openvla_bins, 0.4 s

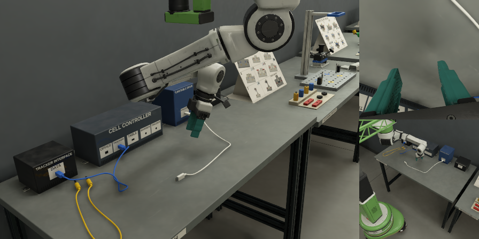R 48 41 1298, -29 91 30, 23 37 -90, 55. Base. Camera 629, -5 -92 -38

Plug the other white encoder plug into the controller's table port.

116 159 60 125 63 103 149 128 128 128
